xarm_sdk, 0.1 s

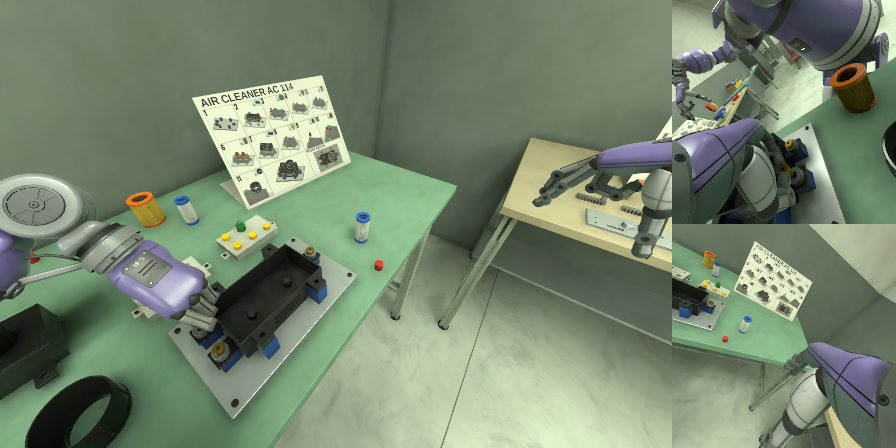R 439 -349 1052, -1 0 -100, 90 43 -1, 96, tips 15 -12 123, 23 106 124, 6 106 125, -10 41 66. L 362 208 916, 10 -11 -99, 39 92 -6, 4, tips 17 -33 106, 18 -60 108, 7 -44 67, -10 -42 59. Base. Head 0 41. Camera 186 0 1267, 75 0 -66, 0 -100 0
right.set_servo_cartesian([438.5, -349.4, 1051.9, -179.7, 0.0, 115.7])
right.set_gripper_position(850)
right.move_thumb(15.3, -12.4, 123.0)
right.move_index(23.2, 106.4, 124.0)
right.move_middle(6.0, 105.9, 125.5)
right.move_ring(-9.9, 40.6, 66.0)
left.set_servo_cartesian([362.2, 208.1, 915.8, -176.3, 7.7, 157.6])
left.set_gripper_position(36)
left.move_thumb(17.3, -33.1, 106.0)
left.move_index(18.1, -60.0, 107.7)
left.move_middle(6.6, -44.4, 67.3)
left.move_ring(-9.9, -41.8, 59.1)
base.move(0.0, 0.0, 0.0)
head.move(0.1, 41.2)

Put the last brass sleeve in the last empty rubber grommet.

right.set_servo_cartesian([438.5, -349.5, 1051.9, -179.7, -0.1, 115.6])
right.move_thumb(15.3, -12.4, 123.1)
right.move_index(23.1, 105.8, 124.6)
right.move_middle(6.0, 105.7, 125.4)
right.move_ring(-9.9, 40.6, 66.1)
left.set_servo_cartesian([362.4, 208.7, 915.7, -175.9, 7.6, 157.6])
left.set_gripper_position(11)
left.move_thumb(17.3, -34.3, 106.0)
left.move_index(18.2, -57.4, 106.6)
left.move_middle(6.6, -44.4, 67.5)
left.move_ring(-9.9, -41.7, 59.2)
base.move(0.0, -0.1, 0.0)
